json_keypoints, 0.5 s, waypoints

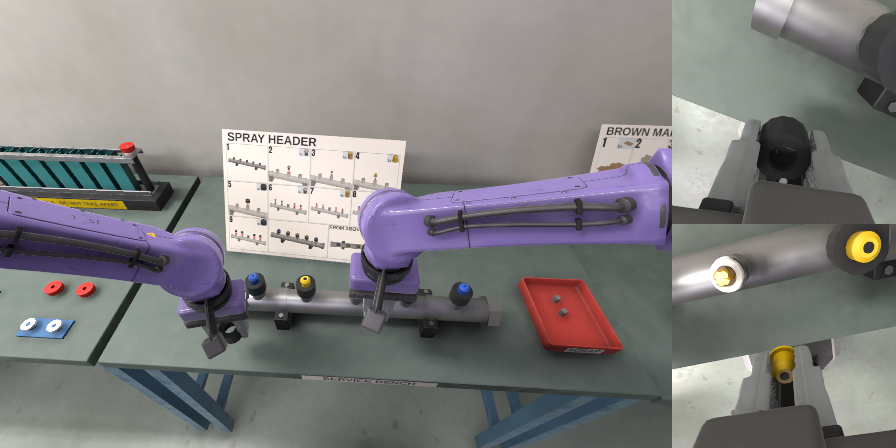R 388 -41 150, 0 0 -100, 0 -100 0, 18. L 362 216 86, 1 0 -100, 25 -97 0, 37. Base. Head 5 46. Camera 129 6 622, 69 6 -72, 8 -100 0
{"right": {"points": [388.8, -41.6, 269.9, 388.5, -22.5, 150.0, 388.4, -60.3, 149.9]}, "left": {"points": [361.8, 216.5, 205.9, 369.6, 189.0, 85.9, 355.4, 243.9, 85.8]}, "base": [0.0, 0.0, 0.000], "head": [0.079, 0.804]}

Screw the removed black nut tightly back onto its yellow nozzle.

{"right": {"points": [452.5, -9.8, 271.5, 452.8, 0.4, 151.5, 452.7, -19.6, 151.5]}, "left": {"points": [370.6, 231.2, 260.4, 376.6, 222.8, 140.4, 364.5, 239.1, 140.4]}}
